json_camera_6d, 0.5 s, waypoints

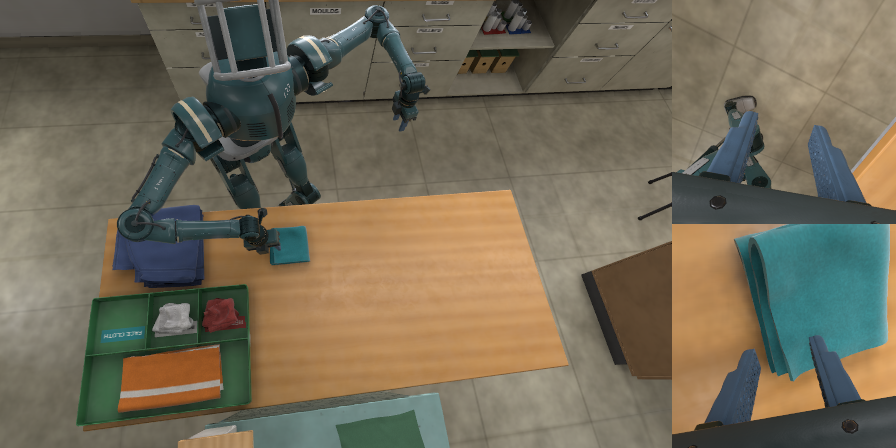R -229 86 1312, 16 35 92, 98 -17 -11, 43. L 243 -390 1430, -8 39 92, 35 87 -34, 44. Base. Camera 1323, 8 -38 -92
{"right": {"position": [-0.229, 0.086, 1.312], "rotation": [-0.121, -0.920, 0.372, 0.979, -0.172, -0.106], "gripper": 0.043}, "left": {"position": [0.243, -0.390, 1.430], "rotation": [0.932, -0.298, 0.205, 0.353, 0.873, -0.337], "gripper": 0.044}, "base": [0.000, 0.000, 0.000]}

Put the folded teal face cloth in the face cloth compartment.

{"right": {"position": [-0.231, 0.081, 1.331], "rotation": [-0.120, -0.920, 0.374, 0.972, -0.185, -0.145], "gripper": 0.043}, "left": {"position": [0.243, -0.390, 1.430], "rotation": [0.932, -0.298, 0.205, 0.353, 0.873, -0.337], "gripper": 0.044}, "base": [0.000, 0.000, 0.000]}
